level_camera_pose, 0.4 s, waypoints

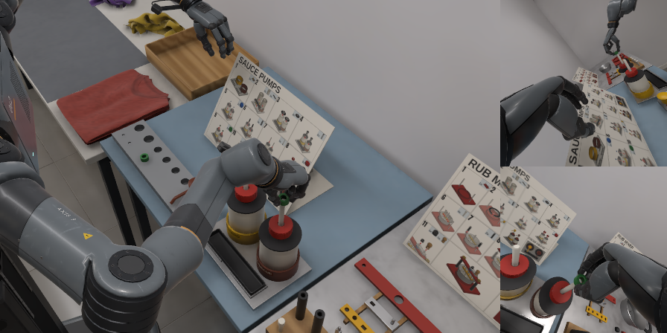R 72 823 664, 1 100 1, 82 -1 57, 17, tips 17 28 123, 25 63 125, 6 61 124, -14 43 56. L -92 766 1135, 28 93 -24, -71 37 60, 40, tips 16 -18 124, 26 -75 125, 6 -75 125, -13 -40 67. Base. Camera 1967, 0 74 68, 100 0 0
R518706416501600501582499557017t500500500i500500500m500500500r500500500 L477692534528593476429537560040t500500500i500500500m500500500r500500500 B500500500

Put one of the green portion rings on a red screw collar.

R518707416501600501582499557002t502511497i499493498m500496499 L477692534528593475429537560040
